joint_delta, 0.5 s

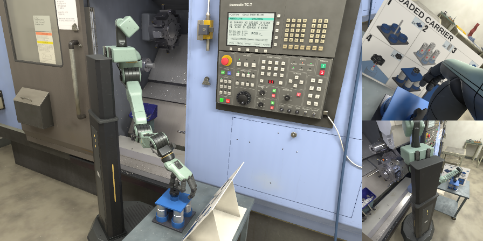R joints 101 41 71 20 -80 -32, 21 -720 939, -1 0 -100, 38 -92 0, 86, tips 18 0 148, 31 105 150, 8 105 150, -13 48 80. Torso joints 644. Base. Camera -580 -1638 1688, 51 79 -34, 85 -53 2

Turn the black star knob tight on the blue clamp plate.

R497599308564542366492t503509501i500500500m500500500r500500500 B500500501
